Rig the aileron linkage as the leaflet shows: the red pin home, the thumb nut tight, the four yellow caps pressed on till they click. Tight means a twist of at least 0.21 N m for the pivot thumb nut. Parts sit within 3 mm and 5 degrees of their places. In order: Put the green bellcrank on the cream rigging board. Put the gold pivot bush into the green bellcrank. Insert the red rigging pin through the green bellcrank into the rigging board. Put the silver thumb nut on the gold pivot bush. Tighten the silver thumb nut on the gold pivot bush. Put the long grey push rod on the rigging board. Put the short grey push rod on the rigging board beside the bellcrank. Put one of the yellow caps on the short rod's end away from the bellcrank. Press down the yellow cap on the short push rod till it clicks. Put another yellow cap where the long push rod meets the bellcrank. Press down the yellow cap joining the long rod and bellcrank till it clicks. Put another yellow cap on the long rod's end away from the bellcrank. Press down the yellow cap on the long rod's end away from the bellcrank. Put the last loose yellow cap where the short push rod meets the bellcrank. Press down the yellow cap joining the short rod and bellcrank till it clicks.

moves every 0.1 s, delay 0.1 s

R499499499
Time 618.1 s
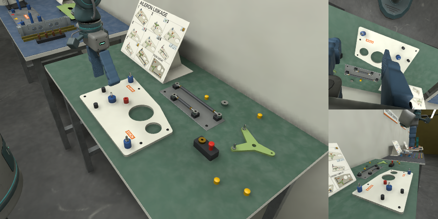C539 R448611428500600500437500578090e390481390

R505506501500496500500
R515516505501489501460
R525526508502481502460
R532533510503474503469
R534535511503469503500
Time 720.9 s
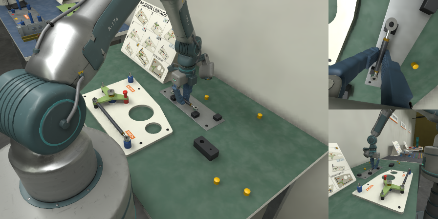C539 R519662463500600501575499566012e488521412

R454486522499474500500
R453490523500472501500
R453493523500470501500
R452494523500469501500
R450494523500468500500
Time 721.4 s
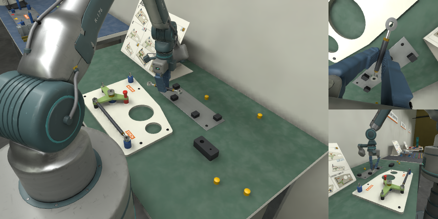C539 R495656475500600500533500594012e472519418

R450494522501468500500
R451494522501469501500
R451494522500470501500
R451494522500471501500
R451494522501472501500
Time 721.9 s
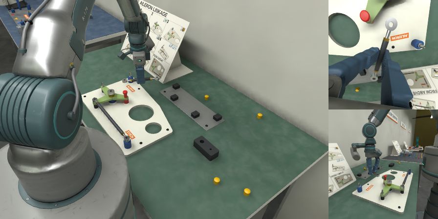C539 R467654489501600499472501596012e456521423

R453495521501475501500
R456497519500479501500
R464502516500486501500
R473507512501492501500
R485510506
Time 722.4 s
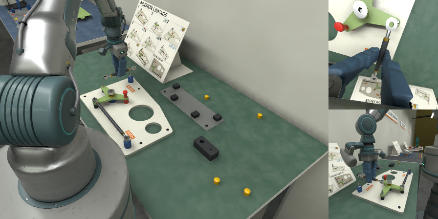C539 R446655499500600499442500581012e445527427

R494510502
R499506499
hold
hold
hold
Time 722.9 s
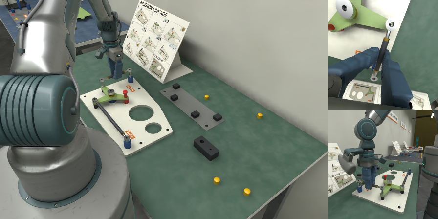C539 R444658500499600500442499581012e444529428

hold
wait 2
R501500498500500499500
R501502498
R501504498
R500504498
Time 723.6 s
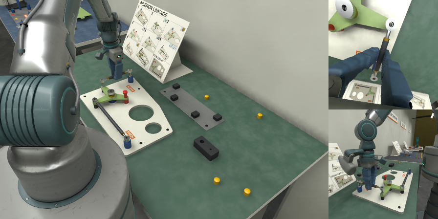C539 R445659499500600500442500581012e444530429

R500503498
R500502499
R500502499
hold
hold
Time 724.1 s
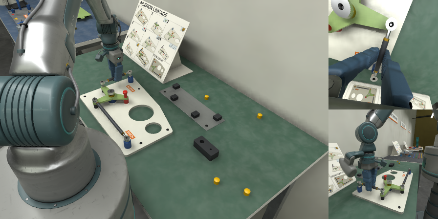C539 R445661499500600500442500581012e444531429

hold
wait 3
R501501499
R501505499
R501506499
R501505499
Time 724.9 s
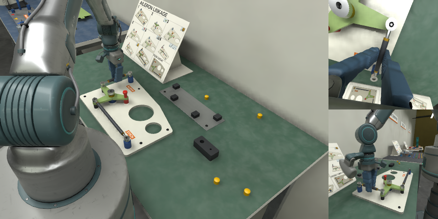C539 R445663499500600500442500581012e444533430

R501502499
R501501499
hold
hold
R501500499500500499514
R501500499500500499509
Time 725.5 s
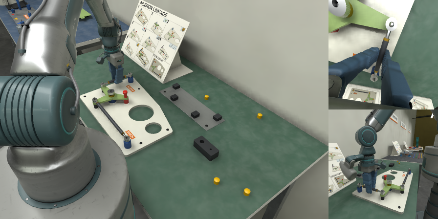C539 R445664499500600499442501581011e444534430

hold
R501500499501500500500
R500499498
hold
hold
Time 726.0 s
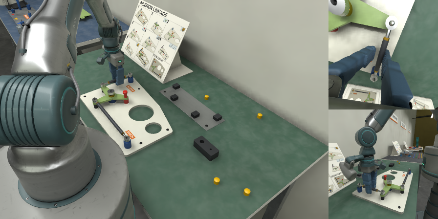C539 R445664499500600500442500581021e444534430

hold
R499497499
R498493500
R499479501
R503468498
R516467487
R529476474500500500510
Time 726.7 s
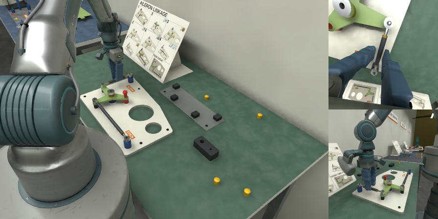C539 R445655499500600500442500581021e446526426

R539488467
R542497465
R544502467
R546503470
R549502476
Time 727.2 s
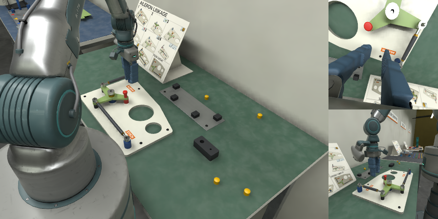C539 R467652483500600501442499581031e459516420

R552502483
R552502490
R552503495
R553502498500499499500
R555501500
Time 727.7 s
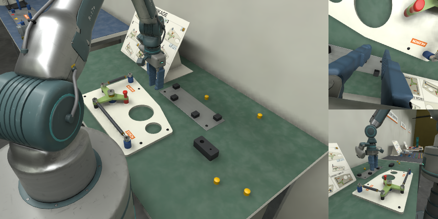C539 R494654478499600500442499581031e475519417

R555500501
R554500502
R554501502
R554501502
R553502502
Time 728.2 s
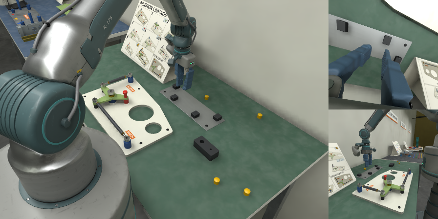C539 R526655480499600500441500581031e490529416

R550504502
R541508501
R530512500
R515513500
R504511500
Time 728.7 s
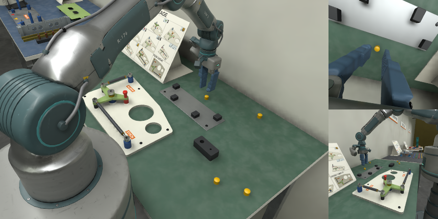C539 R544660481499600500441500581031e500542416

R499505500
R499501499
hold
R500499498500500500500
hold
